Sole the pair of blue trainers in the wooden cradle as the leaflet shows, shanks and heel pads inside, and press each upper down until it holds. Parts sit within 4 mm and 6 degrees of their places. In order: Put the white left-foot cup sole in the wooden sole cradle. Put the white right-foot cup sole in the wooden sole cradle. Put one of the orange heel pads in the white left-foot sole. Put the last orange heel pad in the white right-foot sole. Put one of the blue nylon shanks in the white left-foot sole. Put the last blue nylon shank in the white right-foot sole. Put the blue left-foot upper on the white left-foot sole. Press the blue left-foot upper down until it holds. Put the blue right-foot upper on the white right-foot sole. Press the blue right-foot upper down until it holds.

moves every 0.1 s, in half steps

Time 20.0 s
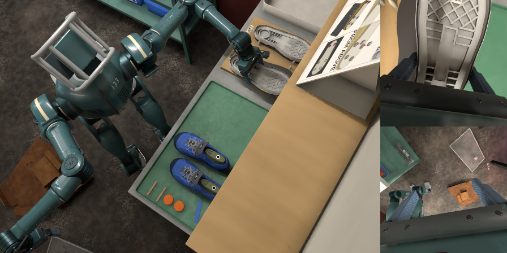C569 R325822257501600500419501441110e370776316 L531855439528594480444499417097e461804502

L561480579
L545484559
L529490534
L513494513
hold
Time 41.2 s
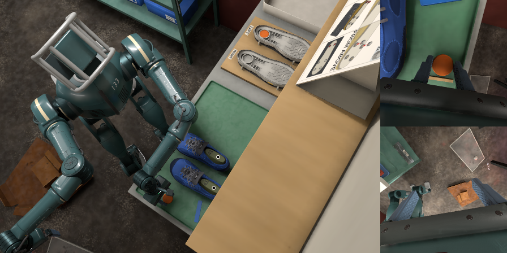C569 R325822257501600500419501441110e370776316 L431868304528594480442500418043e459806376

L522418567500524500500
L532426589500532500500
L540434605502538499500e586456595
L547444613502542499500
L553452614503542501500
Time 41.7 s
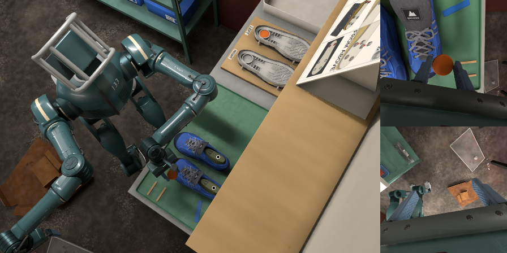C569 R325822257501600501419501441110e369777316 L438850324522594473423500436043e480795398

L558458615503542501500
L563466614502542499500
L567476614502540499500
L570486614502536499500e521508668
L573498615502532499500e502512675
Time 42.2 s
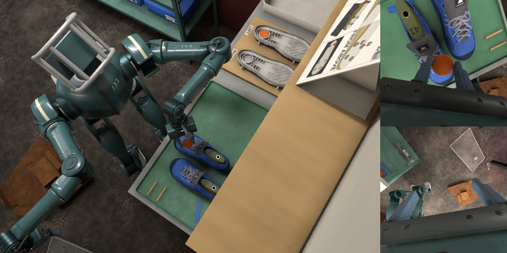C569 R325822257501600500419501441110e370776316 L457840357510594467404500472043e492795438

L577508615500526500500
L578516612501522502500
L578518612503516501500
L578518612502510499500
L578518612502502499500
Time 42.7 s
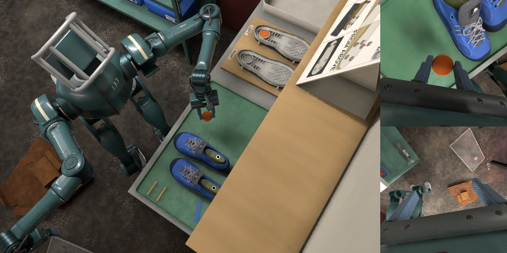C569 R325822257501600500419501441110e370776316 L475843384503594466401499489043e481800480

L578518612502496499500
L578520612502490499500e420510586
L577520615502484499500e421512573
L575518616500476500500e423512562
L574518617500468500500e428508551
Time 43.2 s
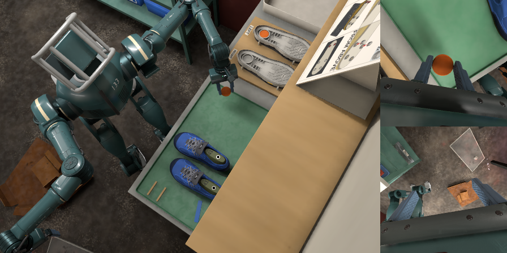C569 R325822257501600500419501441110e370776316 L498848417507594466403499478043e460803503

L572520618502460499500e439506538
L569520620502454499500
L567518621500448500500
L564518623500442500500e457498521
Re500508500 L556518612502442499500e468502514
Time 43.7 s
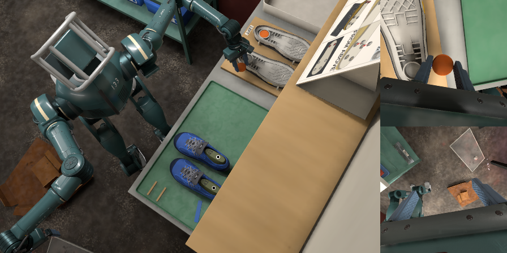C569 R325822257501600500419501441110e370776316 L516854449521594472421499438043e446803511

L544516593502448499500e479502509
Re500492500 L531522566500462500500e487500506
L516536540500478500500e494504502
L508532516502488499500e502500499
L503518505
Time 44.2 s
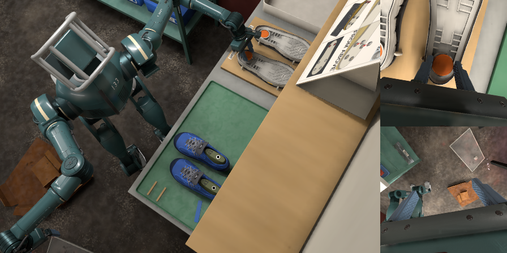C569 R325822257501600500419501441110e370776316 L523861465528594481444500417043e442804513

L500504500500500500500
L499498498
hold
L499504498
L499512498
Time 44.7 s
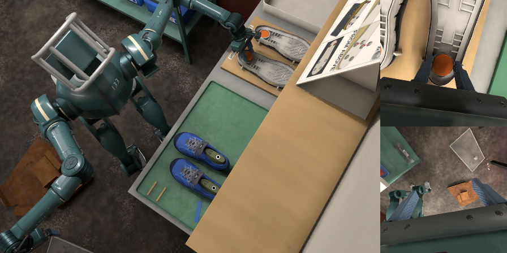C569 R325822257501600500419501441110e370776316 L523861465528594481444500417043e442804513

L499516498
L499516498
L499516498
L499514498
L500512500
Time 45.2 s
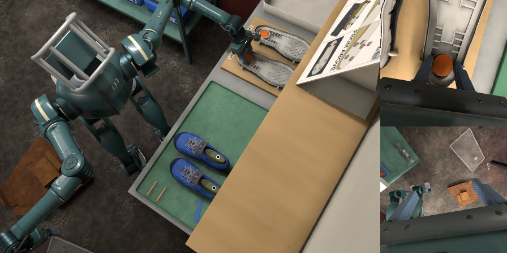C569 R325822257501600500419501441110e370776316 L523865464528594480444500417043e443804513

hold
hold
hold
hold
L499502498500500500515
L499502498500500500508
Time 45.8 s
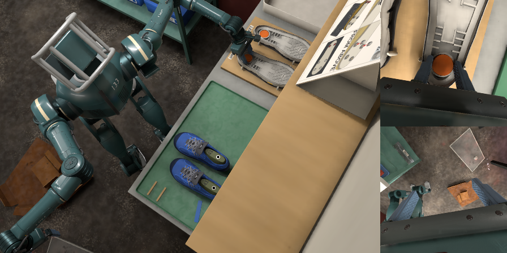C569 R325822257501600500419501441110e370776316 L523866464528594481444500417043e443804513

hold
hold
hold
hold
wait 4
L499488498
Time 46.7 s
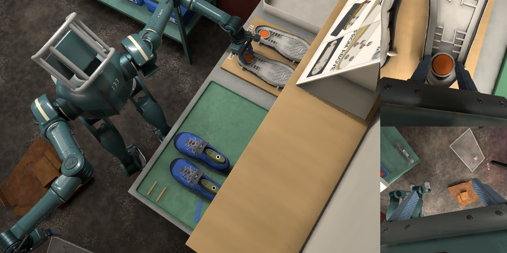C569 R325822257501600500419501441110e370776316 L523866464528594481444500417050e443804513

L499464498
L500442488500504500500e500498500
L496434469500512500500e509502496
L495446441500522500500
L493470416500532500500
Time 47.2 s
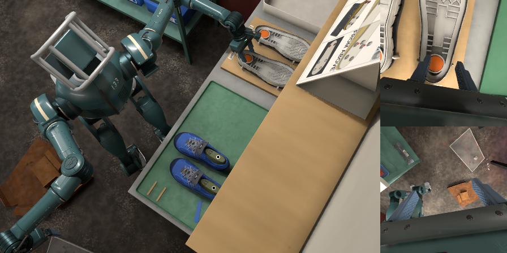C569 R325822257501600500419501441110e370776316 L522853458526594478437500422051e445803512

L489488392500540500500
L487496377500546500500
L485496367500550500500e578504451
L485496364500552500500
L484494365500552500500
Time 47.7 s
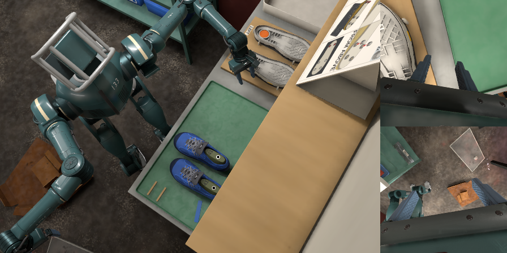C569 R325822257501600500419501441110e370776316 L518851425515594470410500455051e463802501

L484496365500552500500
L485496367499552498500
L485496367499550498500
L483496368500550500500
L483496368500552500500
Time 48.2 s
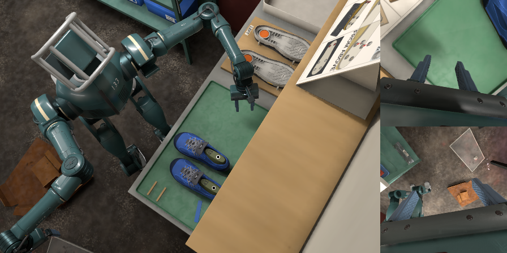C569 R325822257501600500419501441110e370776316 L514850390499594467400500502051e483800477

L483496368497552499500
L484494369497550499500e537490373
L484494369499550498500e529490364
L485494371499550498500e517494358
L486502383500546500500e503502365
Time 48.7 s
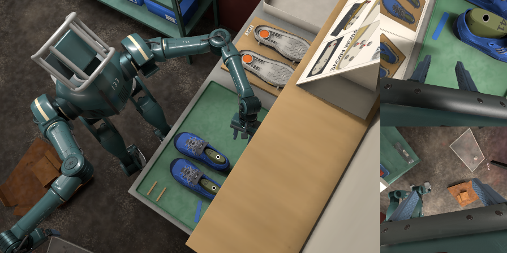C569 R325822257501600500419501441110e370776316 L509849355484594470412500548051e493799442

L488510401500538500500e492504381
L492528426499530498500e486512409
L497554452499520498500
L501570476
L501566490499502498500
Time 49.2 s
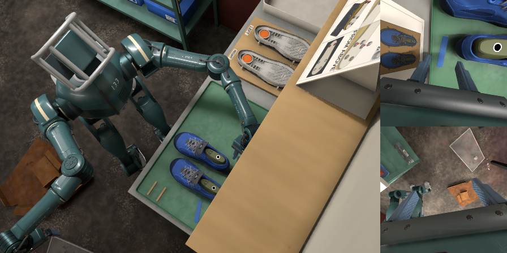C569 R325822257501600500419501441110e370776316 L507859337476594475426499567051e490803420

L500546500
L501522502
hold
L500500500
hold
L497508499500500500478
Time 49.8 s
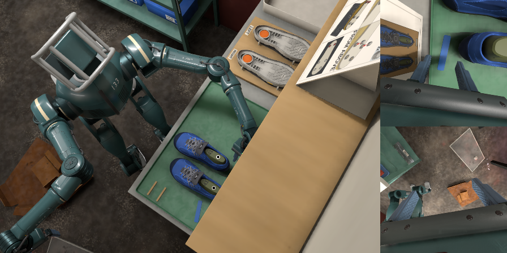C569 R325822257501600500419501441110e370776316 L507865337477594475426500567051e490806420

L494524494
L492538491
L492544491
L492542495
L496532498500498500500
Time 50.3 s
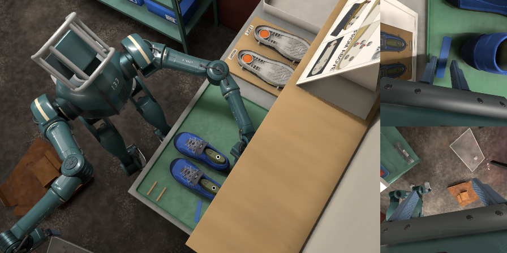C569 R325822257501600500419501441110e370776316 L505873335477594475426500568029e489810418

L499520498
hold
hold
hold
L500500500500500500471
hold
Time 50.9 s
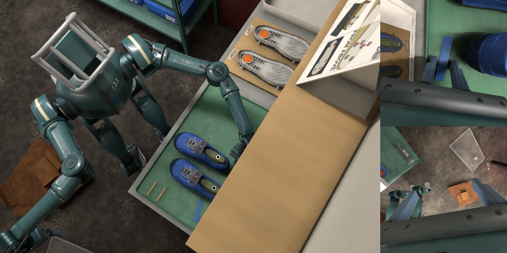C569 R325822257501600500419501441110e370776316 L505877335477594475426500567026e488811417

hold
hold
hold
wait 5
L500486500
L500462500
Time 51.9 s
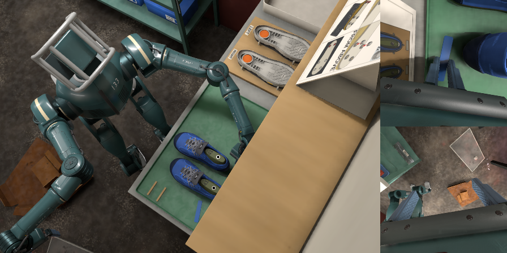C569 R325822257501600500419501441110e370776316 L505876335477594475426500567017e488811417

L500430500
L498402501
L502392506
L503404512501496502500
L510430530501490502500
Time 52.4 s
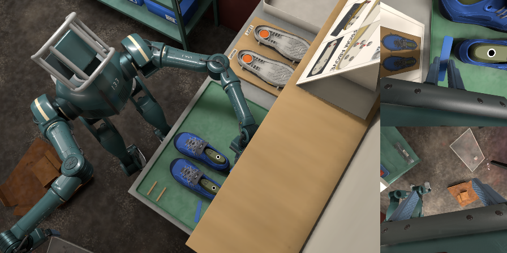C569 R325822257501600500419501441110e370776316 L506853336478594474425500566017e490801420

L521460553500482500500
L531484580500474500500e514486587
L539498601498468501500
L543506613499462503500
L544510619501460502500
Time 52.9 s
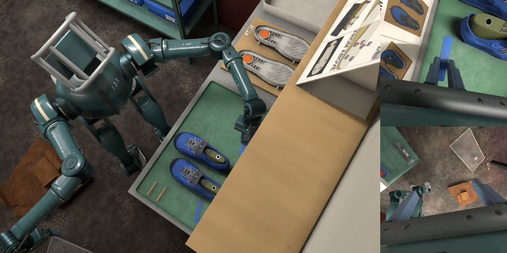C569 R325822257501600500419501441110e370776316 L513847355484594470412500548017e492799444

L547510620501460502500
L546510623500460500500
L546510623500460500500
L546510623500460500500
L546510623501460502500
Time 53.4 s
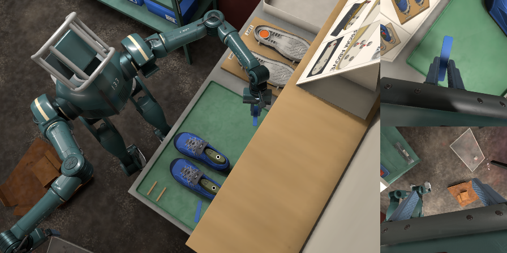C569 R325822257501600500419501441110e370776316 L525850387495594466401500513017e486800472

L548510621501460502500
L548510621502460499500
L546510623502460499500
L545508624500460500500
L546508625500460500500e465506545
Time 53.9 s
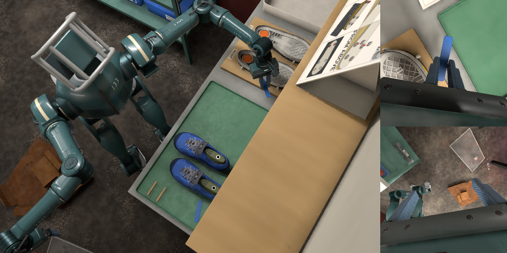C569 R325822257501600500419501441110e370776316 L539853423509594467404500472017e475800489

Re500504500 L547510624500460500500e470508534
L547510624500460500500e473504525
L547508624500460500500e479500519
L546510625500460500500e485502514
L545510624500460500500e493502507
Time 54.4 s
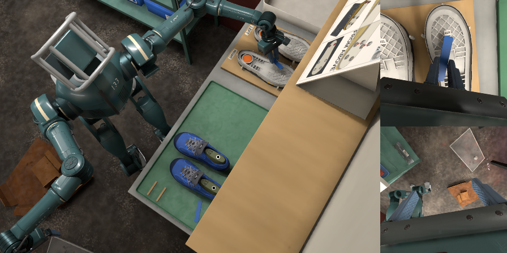C569 R325822257501600500419501441110e370776316 L552855456520594472421499439017e469802496

L544510622502460499500e500502500
L540510612502464499500
L534508592502470499500
L524514563503478501500
L514526536503488501500
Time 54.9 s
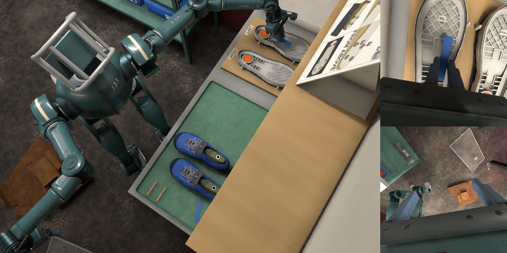C569 R325822257501600500419501441110e370776316 L561857482527594479441499419017e471802494

L508528519502494499500
hold
hold
hold
hold
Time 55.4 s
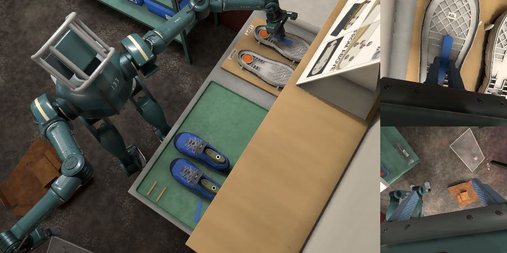C569 R325822257501600500419501441110e370776316 L562861485529594481444500417017e472802493

L500508500
L502514499
L501516497
L499514498500498500500
L500514500
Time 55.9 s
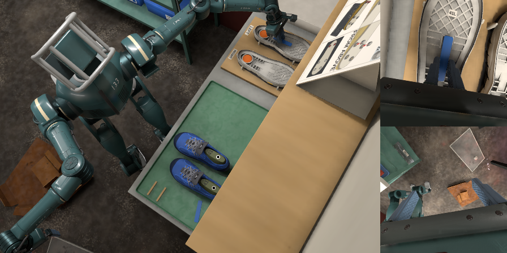C569 R325822257501600500419501441110e370776316 L562865485529594481445500416017e472802493

L501512502
L500512500
L500510500
L500506500
hold
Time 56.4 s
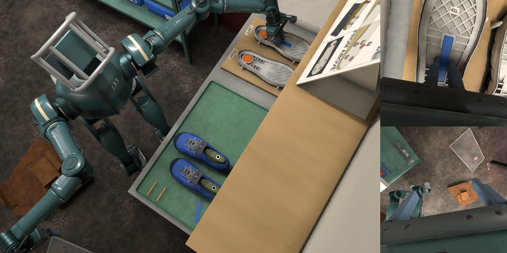C569 R325822257501600500419501441110e370776316 L562867485529594481445500416017e473802492

hold
L499502498498500501515
hold
hold
hold
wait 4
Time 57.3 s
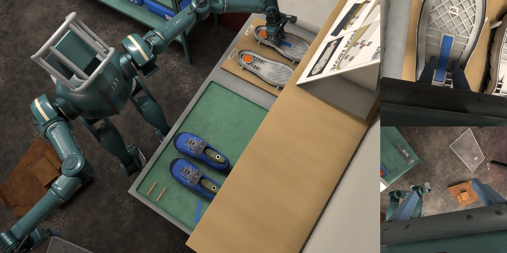C569 R325822257501600500419501441110e370776316 L562867485528594481445499416032e473802492

L501488502
L501464502
L496442491500502500500
L489430476500504500500
L477438458500508500500
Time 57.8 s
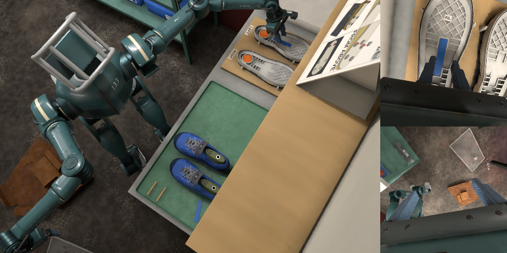C569 R325822257501600500419501441110e370776316 L561856483528594480444499417032e471801494

L465460432501512502500e479502523
L455478410501516502500e480504520
L446486392501520502500e485502517
L440488382502522503500e491498508
L437490378502522503500
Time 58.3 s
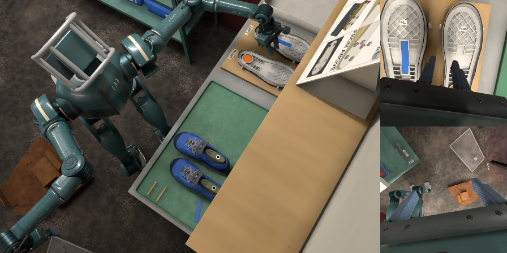C569 R325822257501600500419501441110e370776316 L549849459524595478432500427032e466801499

L439490377502522503500
L437492378502522503500
L437490378501520504500
L437490378501520504500
L437490378501522502500
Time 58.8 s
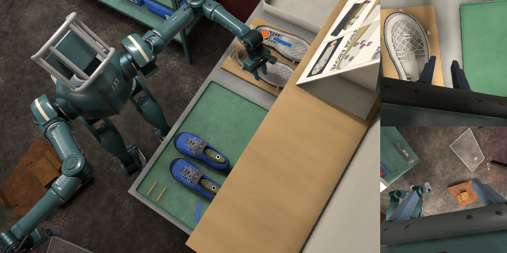C569 R325822257501600500419501441110e370776316 L532847427517596477419500441032e471800494

L439490380501522502500
L439488380501522502500
L439488380502522503500
L437490381502522503500
Re500498500 L439490380503522501500e545494416
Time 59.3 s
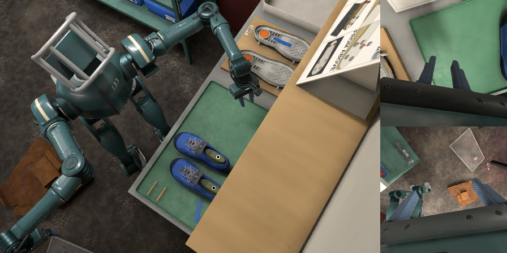C569 R325822257501600500419501441110e370776316 L515844395511596476409499458032e483801478

L440490382503522501500
L440486382503520501500
L438490383502520503500
L439490380501522502500
L440490382503522501500e514490386
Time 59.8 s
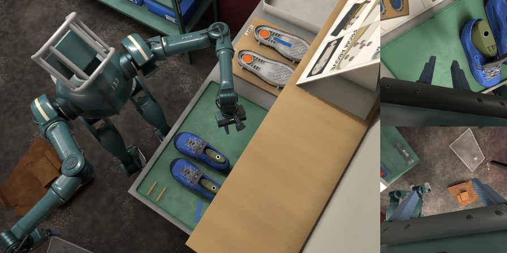C569 R325822257501600500419501441110e370776316 L499841363505597477403499477032e492799450

L438488383503520501500e504484378
L438488383503520501500e494482380
L440488382500522500500
L440490382500522500500
L439488380502522499500
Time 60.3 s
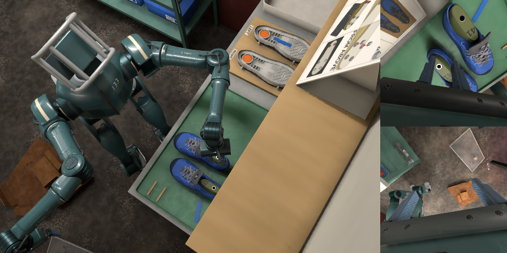C569 R325822257501600500419501441110e370776316 L484838335501598479400499494032e489795418

L440498382502520499500
L442516385502520499500
L447544393502520499500
L452570405502518499500
L461588418500514500500
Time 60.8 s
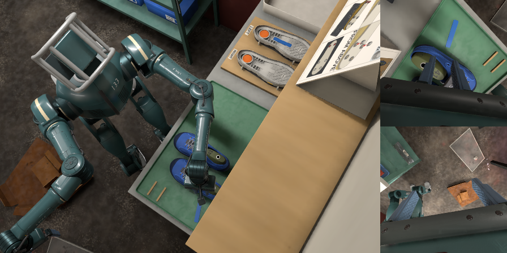C569 R325822257501600500419501441110e370776316 L467846303497598483401499515032e472797388

L467592431500512500500
L476584449499508498500
L488568470499504498500
L498544487499502498500
L502520496
